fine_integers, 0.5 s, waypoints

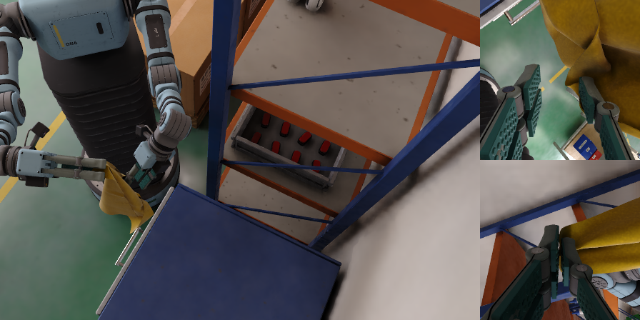R 619 -29 1504, 39 92 -3, -33 10 -94, 2. L 568 30 1269, 13 -56 -82, 20 -79 57, 38. Camera 1025 68 2367, -36 21 -91, 33 94 8
61928,-2887,150368,-14927,5862,-390,163,56798,2954,126887,25136,3118,848,3784

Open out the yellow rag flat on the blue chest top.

61919,-2884,150371,-14933,5863,-387,0,56772,2974,126912,25137,3118,848,3787
